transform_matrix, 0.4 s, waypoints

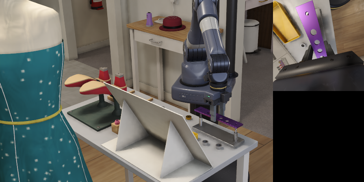R 522 204 890, -1 0 -100, -87 49 0, 40. Camera 2017 480 1663, -85 -35 -40, -36 93 -6
matrix: -0.493 -0.870 -0.005 0.522 -0.870 0.493 -0.001 0.204 0.003 0.004 -1.000 0.890; gripper: 0.040

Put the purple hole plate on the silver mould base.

matrix: -0.494 -0.870 -0.004 0.522 -0.870 0.494 0.001 0.203 0.001 0.004 -1.000 0.886; gripper: 0.030
